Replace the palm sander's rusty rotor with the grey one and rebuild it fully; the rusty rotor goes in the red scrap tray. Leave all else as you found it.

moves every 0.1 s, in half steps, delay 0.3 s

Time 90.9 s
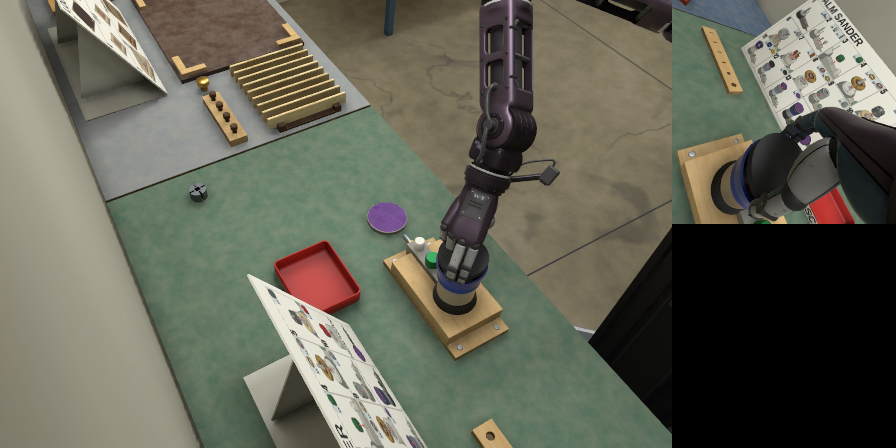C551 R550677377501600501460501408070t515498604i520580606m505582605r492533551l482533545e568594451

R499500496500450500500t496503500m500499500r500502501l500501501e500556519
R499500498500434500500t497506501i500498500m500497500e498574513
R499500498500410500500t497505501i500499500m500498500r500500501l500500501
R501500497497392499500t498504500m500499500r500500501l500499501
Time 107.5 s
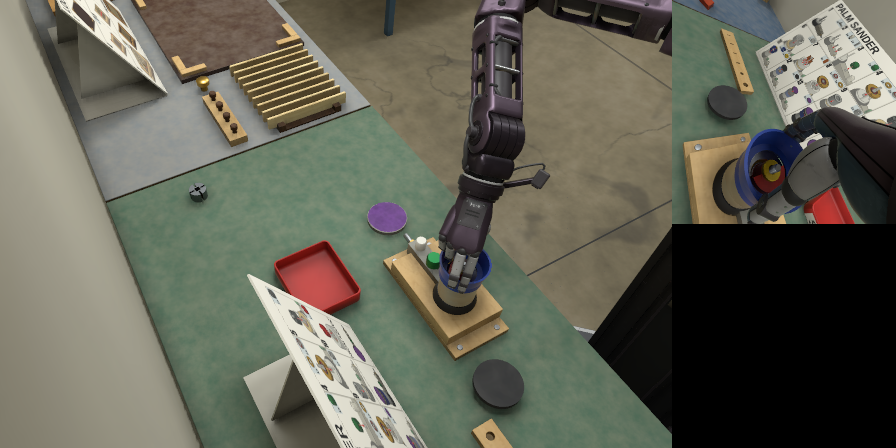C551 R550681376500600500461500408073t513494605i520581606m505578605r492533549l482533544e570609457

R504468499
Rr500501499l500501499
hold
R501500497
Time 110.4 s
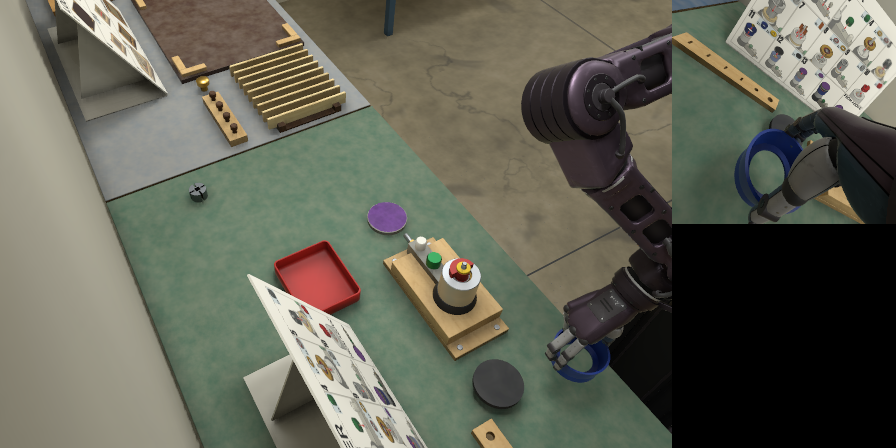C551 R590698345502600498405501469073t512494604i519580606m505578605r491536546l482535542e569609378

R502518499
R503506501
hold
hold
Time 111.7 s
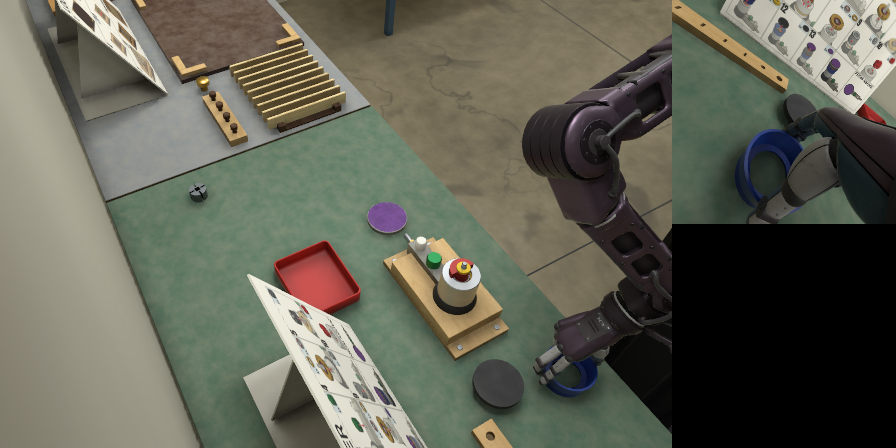C551 R591707345502600497403501475081t513489603i520585606m504581605r491536546l482535542e571617376

R502430499500504500500i500503499m501508500e499432492
R500390500501508502500t500499500i500504499r500499506l501498505
R500376500501510502500r500499503l501498503e505380503
R488382510502512499500t500516501i500488500m500488499r500499505l501499505e502384525
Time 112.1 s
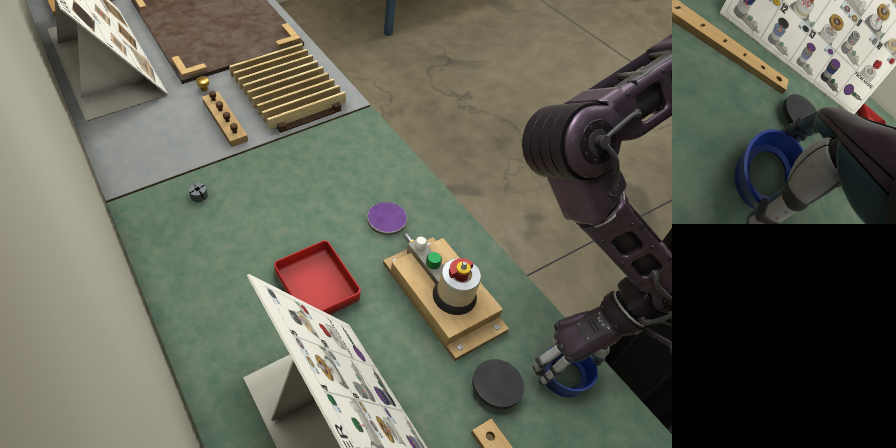C551 R591704345502600497403501475081t513490603i520586605m504586606r491535548l481535544e570612375

R465394528502514499500t500514502m500488500e494392552
R438424549502516499500t500513500i500488500m500489500l500500502
R418458564503516501500t500502500i500501500m500498500
R406486572503516501500t500512500i500495501m500493500r500500499l500500499
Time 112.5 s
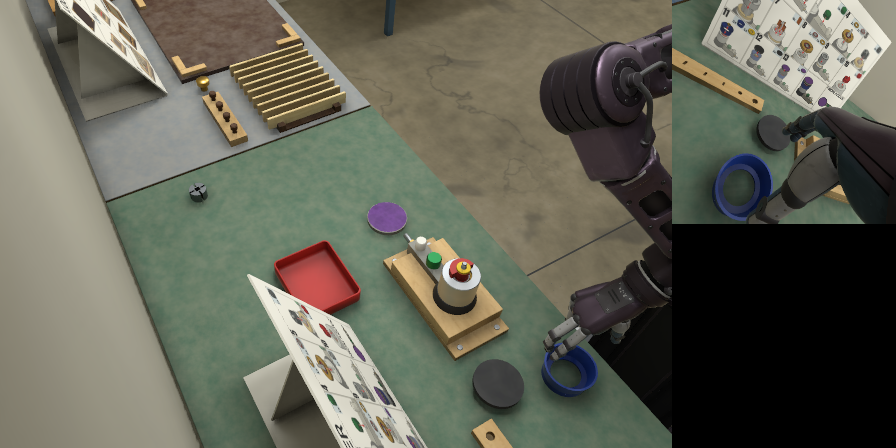C551 R590685346501600497402501481080t513493604i520585605m505586605r491534553l482533548e571595377

R400496574503518501500t500503500i500496500m500495500r500500501l501500500e475482605
R402498573503518501500i500497500m500495500r500500501e484484600
R404498573503516501500t500502500m500497500e486498607
R411506569503514501500t500499500i500500499m500499500e485520612
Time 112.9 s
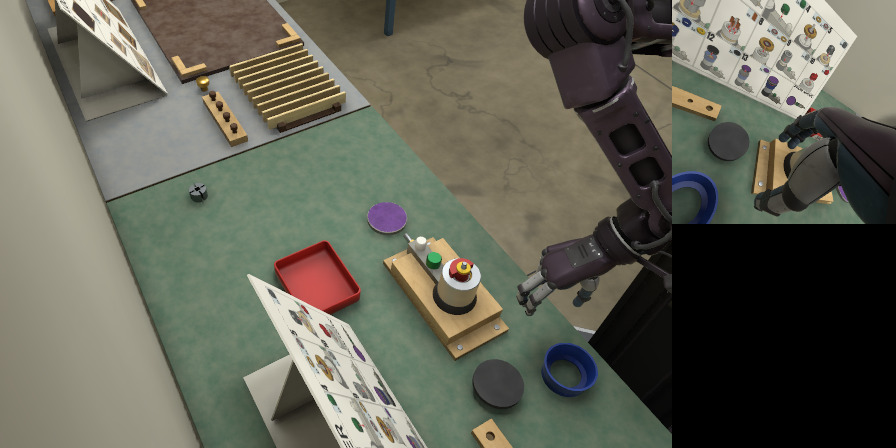C551 R573675359501600498400501493052t513509605i520573606m505574605r491534555l482533550e564584400

R423524560503512501500i500499500e486544595
R444530543503510501500e489546564
R473518519e494530533
R493504504e498510513
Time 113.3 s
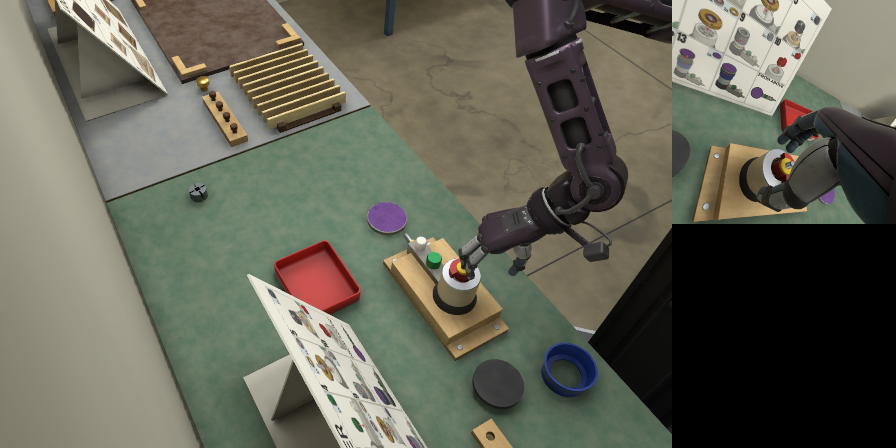C551 R556675371501600500400501502049t513510605i520572605m505571605r491534556l483533550e562584416

hold
hold
R504516499
R506534498498502501500
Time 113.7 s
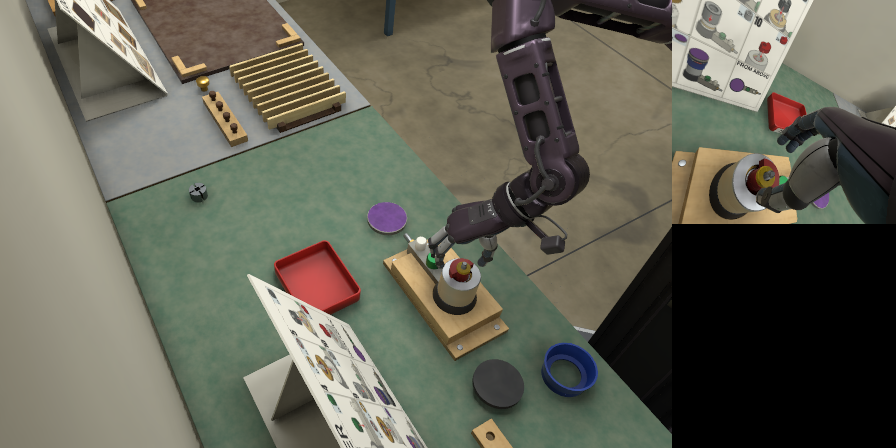C551 R549679377501600501400501506050t513508605i520571606m505571605r491534556l483533550e561590424

R505538496
R503530497
Re497520503
R504506499
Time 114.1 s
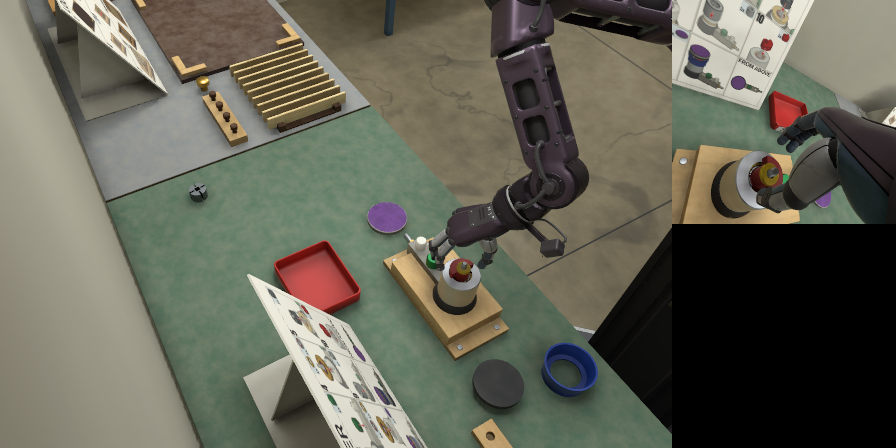C551 R549682377500600500400500507050t513508605i520571606m505571605r491534556l483533550e560592423

hold
Rt500504500i500496500m500495500
R502498499
Rt500504500i500496500m500495500
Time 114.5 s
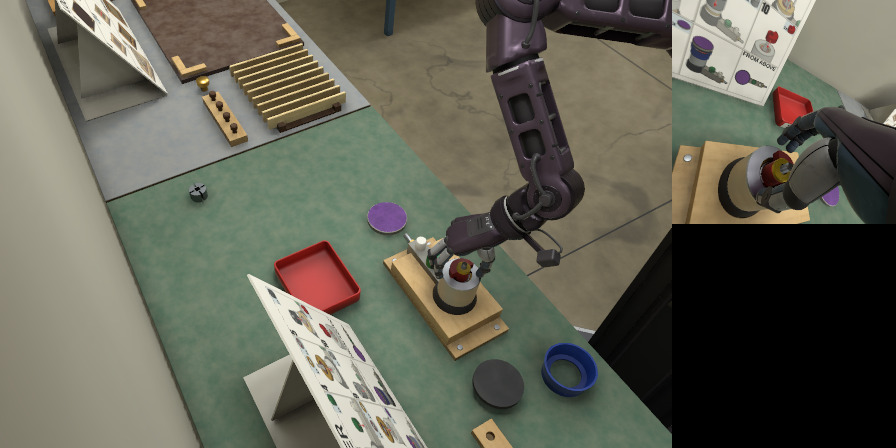C551 R549686376500600500400500507050t513508605i520571606m505571605r491534556l483533550e559596423

Rt500504500i500495500m500495500
Rt500504500i500495500m500495500
Rt500504500i500494500m500495500
Rt500505500i500494500m500495500
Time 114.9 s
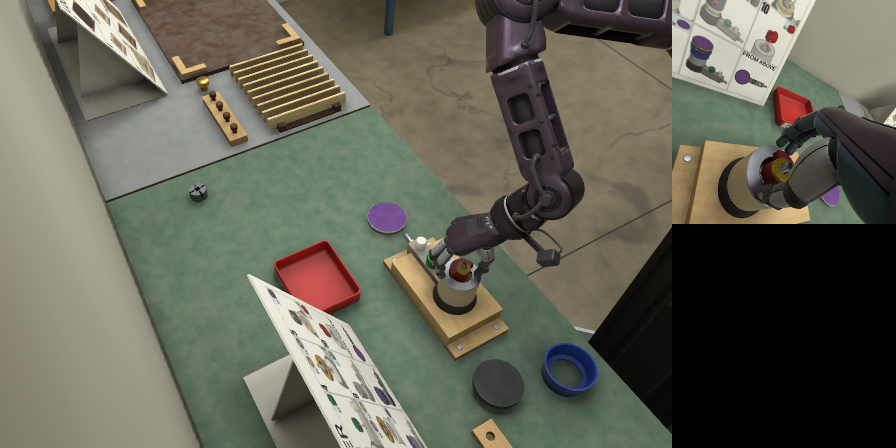C551 R549686376500600500400500507042t513512605i520567606m505566605r491534556l483533550e559597423

Rt500505500i500494500m500495500
Rt500505500i500494500m500499500
Rt500501500i500493500
Rt500507499i499496499m500496499r500500499
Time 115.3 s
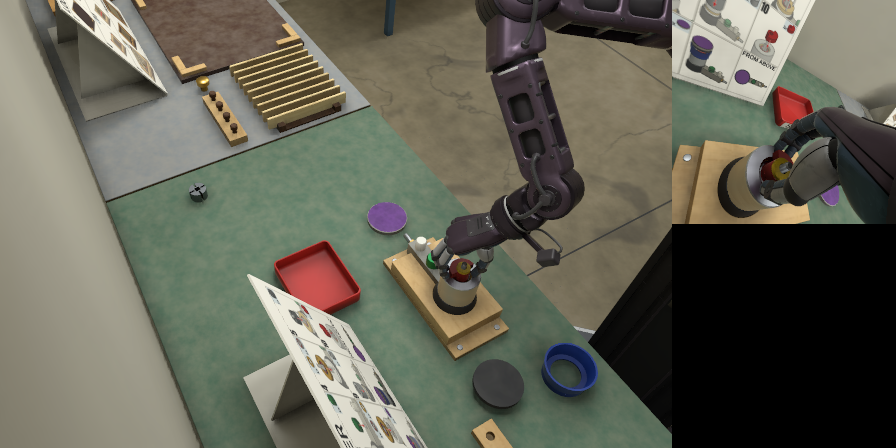C551 R549686376500600500400500507031t513516605i520560606m505560606r491534556l483533550e559597423

Rt501513496i499494497m500492497r500500497l500500498
Rt501514496
Rt501514497i499492498m500491498l500500498
Rr500500498l501500498
Rr500500498
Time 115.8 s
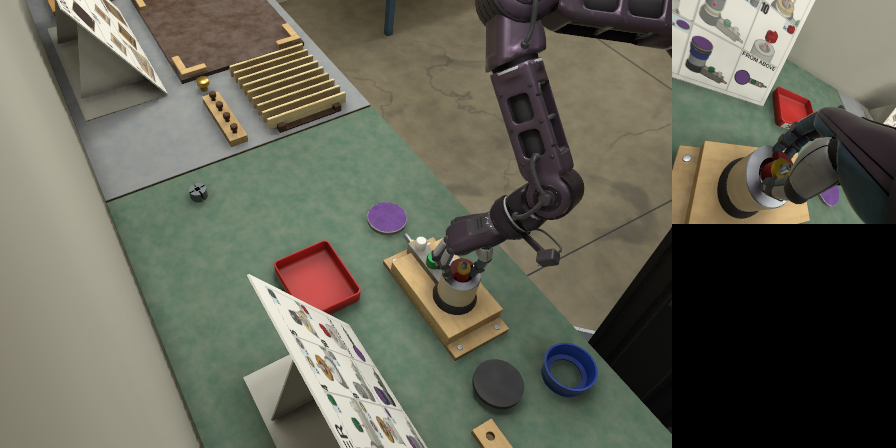C551 R549686376500600500400500507026t513519605i520557606m505559606r491534555l483533550e559597423

Rm500492497r500500498l501500498
hold
R504496499r500500498l500500498
R504492499
R504484499
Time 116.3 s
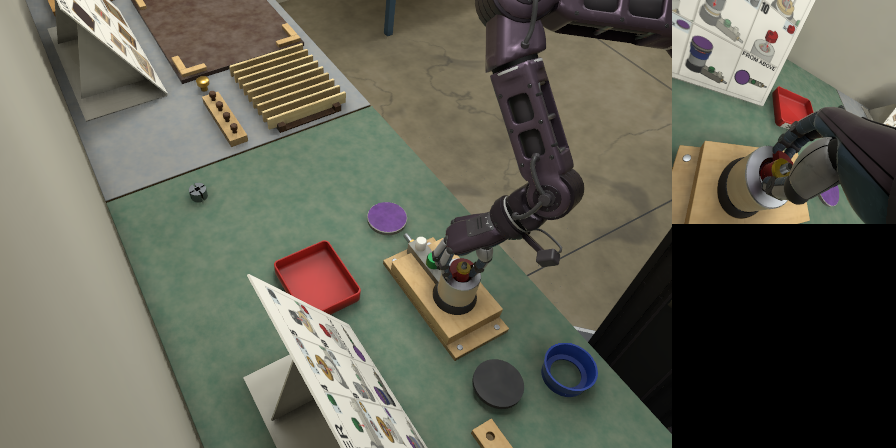C551 R549686376500600500400500507025t513519605i520556606m505558606r492533551l483533546e559596423

R504472499r500501498l500501499
R504460499
R504450499l500501499
R502454499r500501499l500501499e510466512
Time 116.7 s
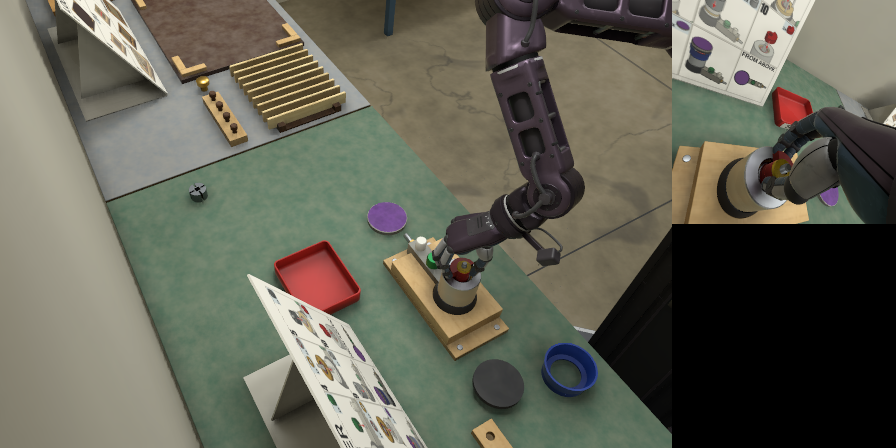C551 R549685376500600500400500507025t513519605i520556606m506558606r492533550l482533545e560596423

R502472499
R502490499t501516496m499492497r500501499l500501499
Rt501518495i499492498m499491497
Rt501519495i499491498m499490497r500501499
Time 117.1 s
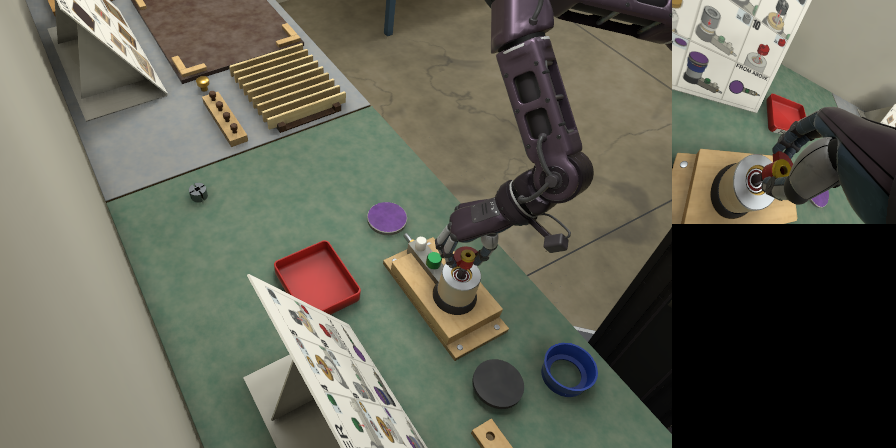C551 R549677376500600499400500507025t513519605i520556605m506558606r492534548l482534543e561590426

R499498492t502520494i499491497m500489496
R488498456501504502500
R476498411503510501500
R468500382504512501500
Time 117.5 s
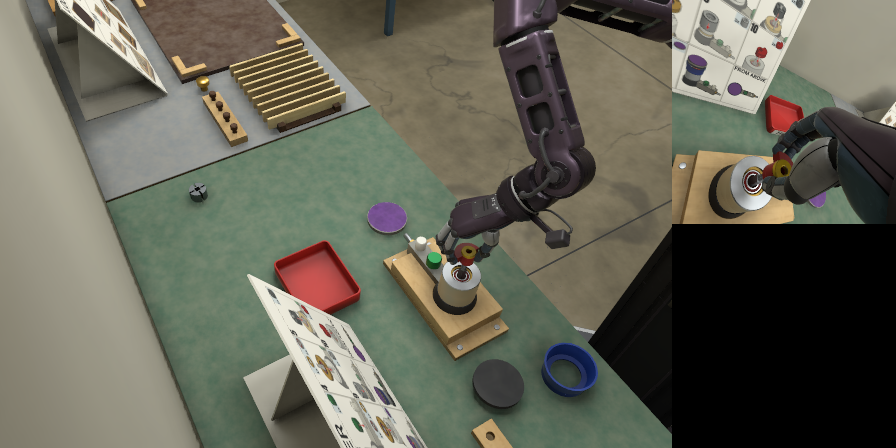C551 R549675376500600500400500507025t513520605i520555606m505558606r492535547l482535543e561589426

R466502374504512499500e506514381
R468516382502512499500e511528385
R472534392501514502500
R479558416501512502500
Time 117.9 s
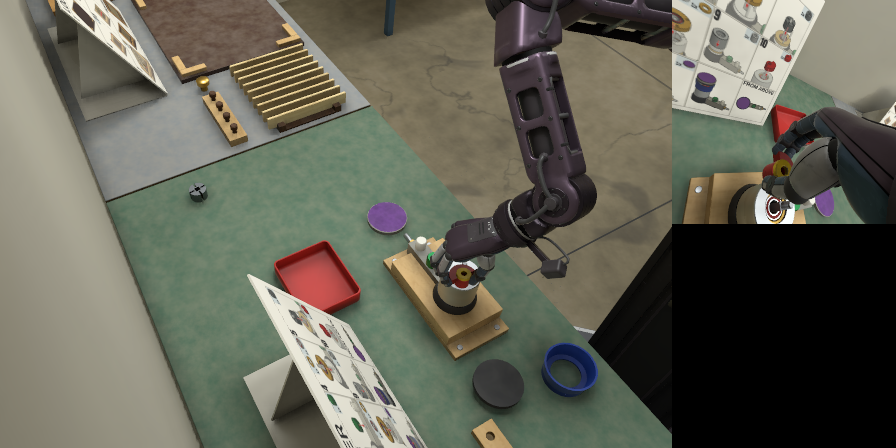C551 R545675363500600501401500512024t514520605i520555605m506558606r492536547l482535543e560591412

R486576442501510502500
R492592467501508502500
R497600484501506502500
R501600496501504502500e513590483
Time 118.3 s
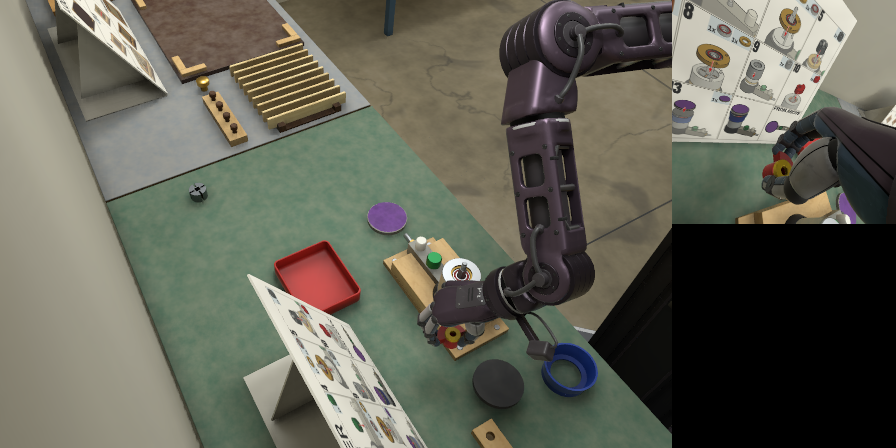C551 R539682343501600503402500521024t514520605i520555605m506558606r492536547l482535543e563598392

R503594501501504502500e515590493
R503572503e513574500
R501546504500502500500e509550501
R501522502
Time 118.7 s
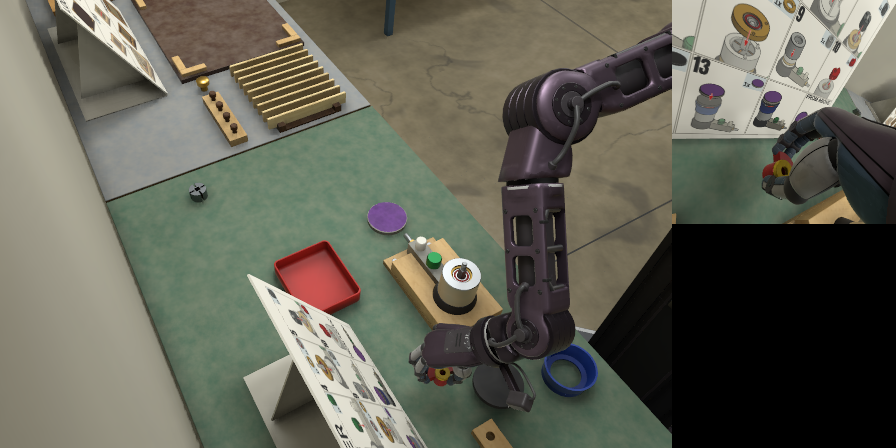C551 R538700338501600504403500525024t514520604i521555605m506558606r492536547l482535543e566615384

hold
hold
hold
hold
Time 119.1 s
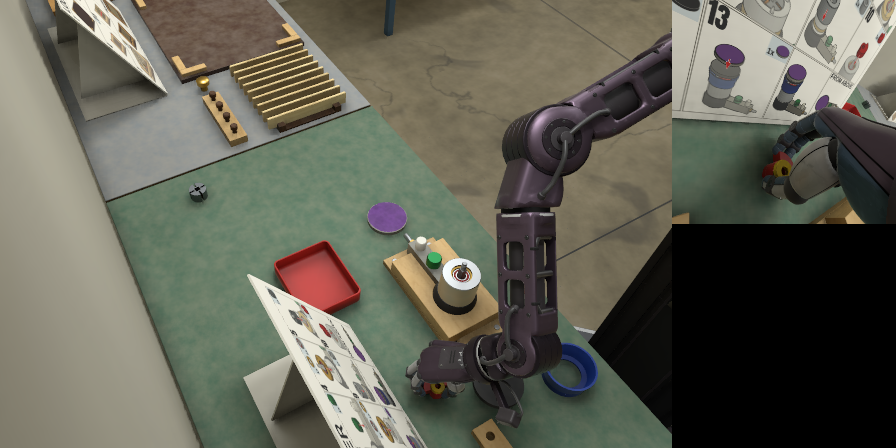C551 R538710338501600504404500527024t514520604i520555605m506558606r492536547l482535543e568626384

Rt500519495i498492498
R503498501
hold
R503498501
hold
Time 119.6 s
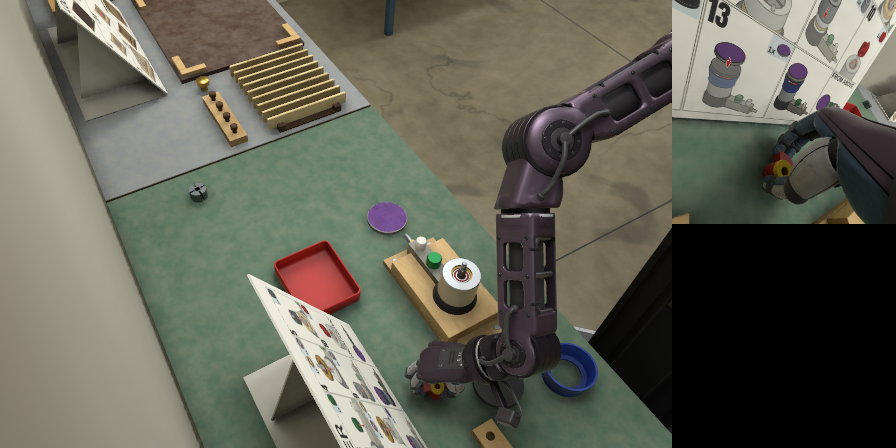C551 R537711338501600504404500527024t514520605i520555605m506558606r492536547l482535543e568626384

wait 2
Rt500510498i500496499m500494498
Rt501500500i500500501m500499500
Rt500498500i500502500m500502500
Rt500496500i499504500m500504500
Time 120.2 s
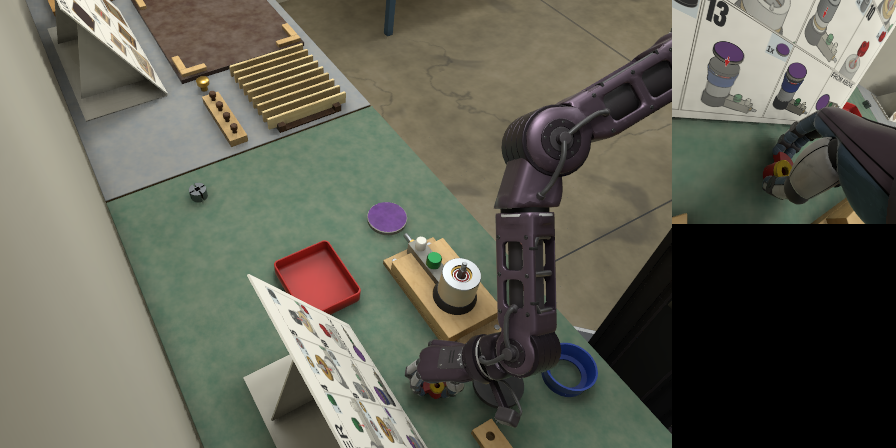C551 R537711338501600504404500527024t513520605i520555605m506558606r492536547l482535543e568626384

Rt500491499i500512499m500510499r500500501l500500501
Rt500488499i500515499m500512499r500498505l500498504
Rt500492500i500511500m500508500r500499504l500499503
Ri500504500l501499505
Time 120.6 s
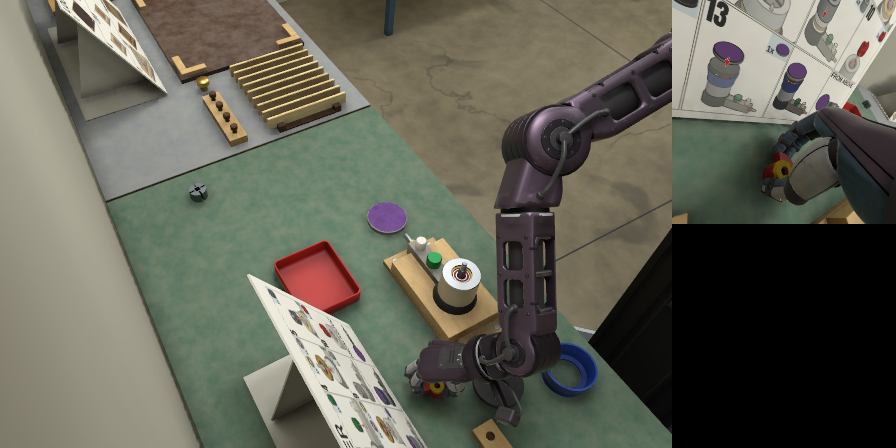C551 R537711338501600504404500527029t513517605i520557606m506560606r492536547l482535543e568626384

Rr500500502
Rt500501500
R503476501501504502500r500500502
R503434501501508502500l500500501
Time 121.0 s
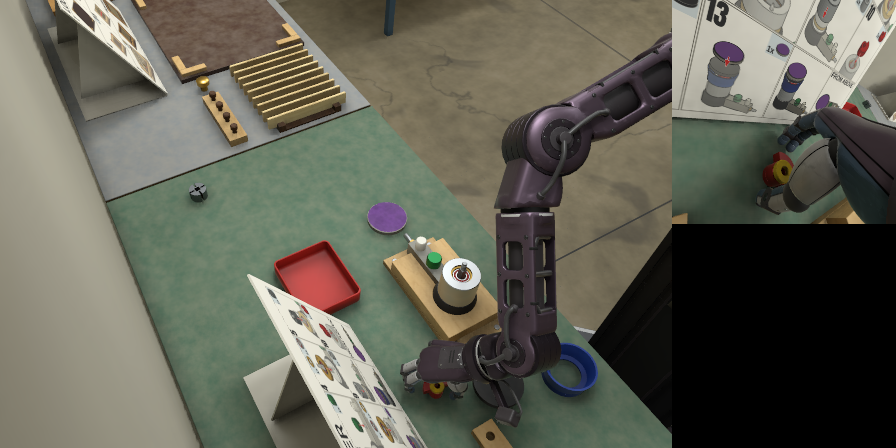C551 R537711338501600504404500527052t513507604i520571605m506571605r492535551l482534546e568626384

R502396499498512501500r500500502
R502380499498514501500e484410509
R504382507500516500500t500488500i500512500m500512500l500499501
R511386520500518500500t500487500m500513500r500500501
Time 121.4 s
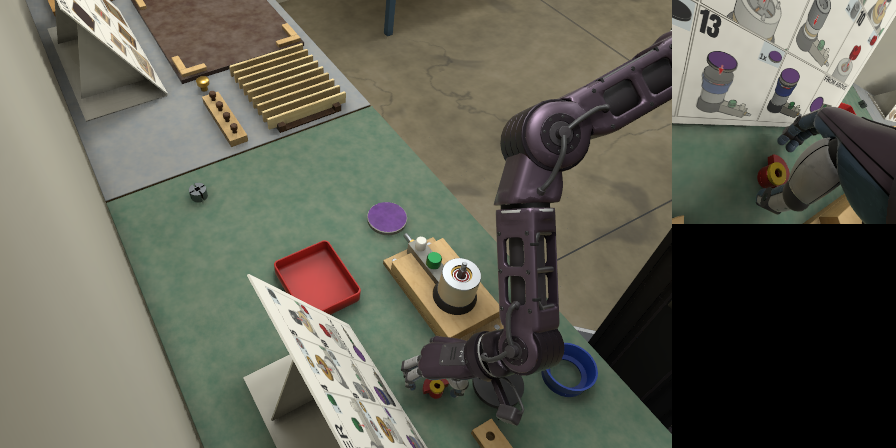C551 R537706339500600504404499529051t513507604i520571605m506571606r492534553l482533549e567623385

R518406544500520500500i500510500e504380513
R526434576498526501500i500504500e508382518
R534462600498530501500e509398529
R540484611499532498500e502432546
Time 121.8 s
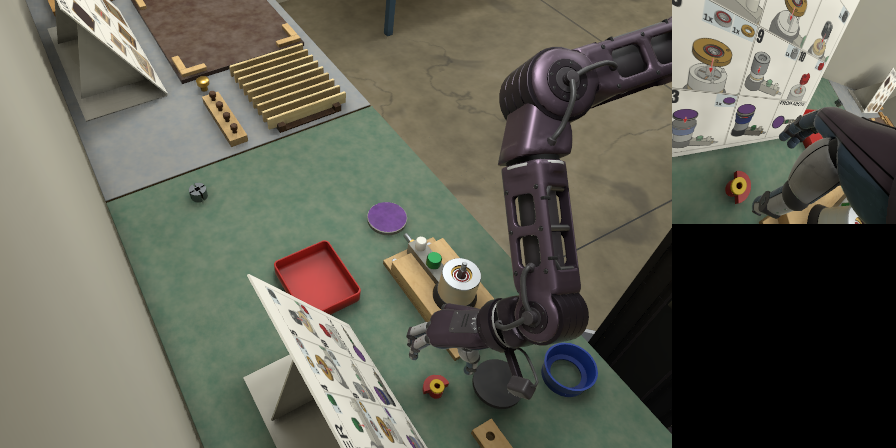C551 R538684340500600503408499538070t513498605i520580606m506581606r492534555l482533550e564606388

R539496616499530498500e497454556
R539500616500528500500e492472566
R534518598500524500500e489496556
R526546569500518500500e486524530
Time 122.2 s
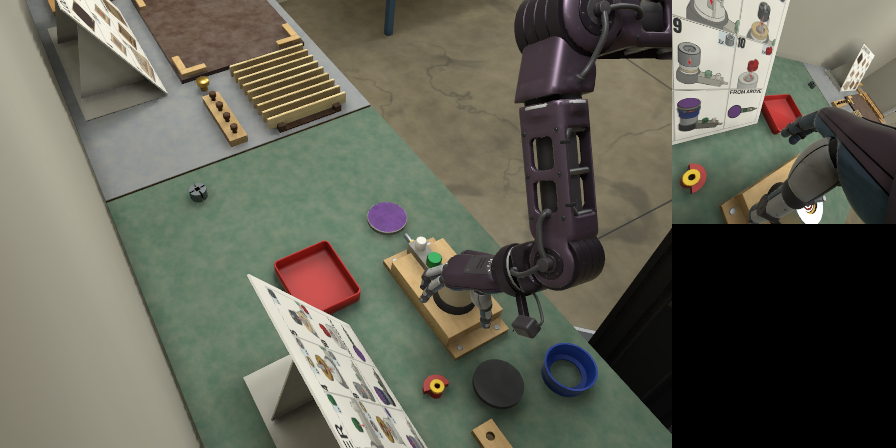C551 R543675356500600501416500554077t513494604i520584605m506584606r492534555l482532550e565587394

R516556537e489538504
R508536512502504499500
hold
hold
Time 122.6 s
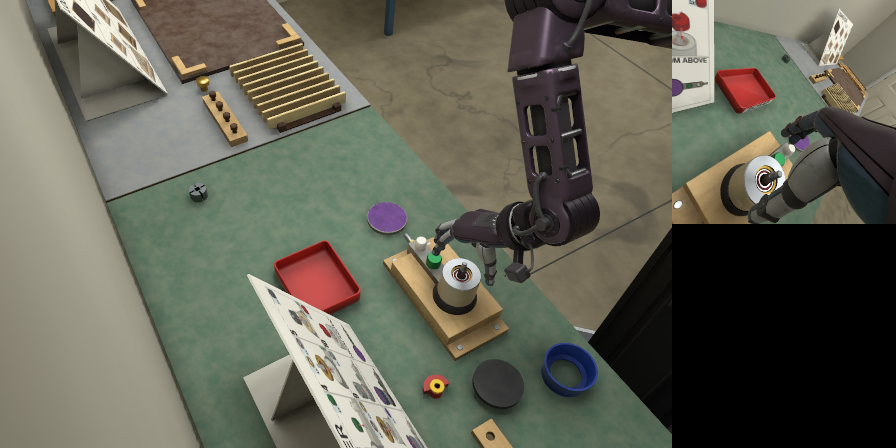C551 R550680376500600500426500567077t513494604i520584605m506584606r492534555l482532550e562587404

hold
R503516501
R503534501
R503540501
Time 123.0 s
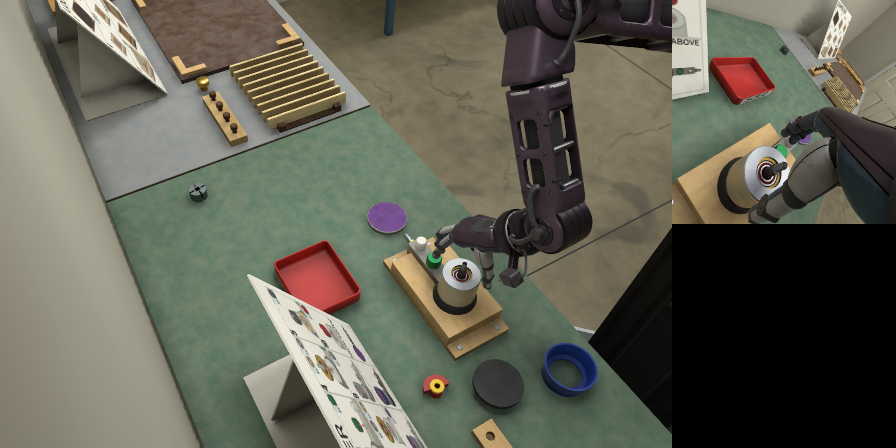C551 R550683376500600500426500568077t513494604i520584605m506584606r492534555l482532550e562588403

R502530499
R504516499
hold
hold
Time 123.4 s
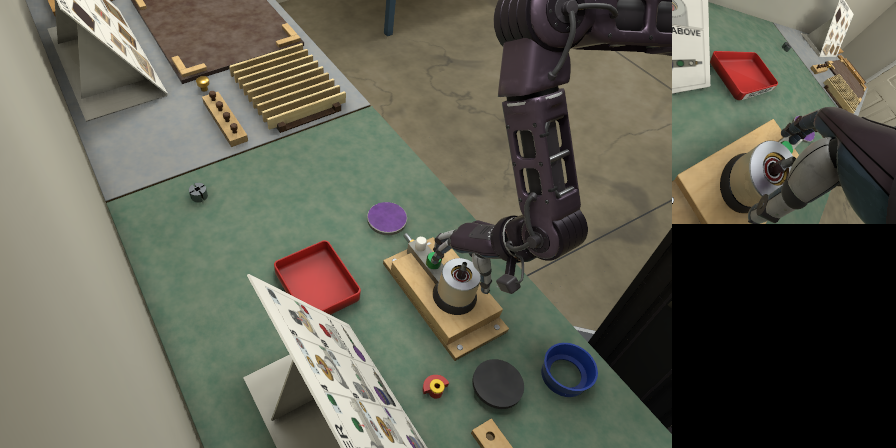C551 R550688377501600500427500568077t513494604i520584605m506584606r492534555l482532550e561593402

Rt500505500i500495500m500496500
hold
R502498499t500505500m500496500
Rt499504500i500496500m500496500
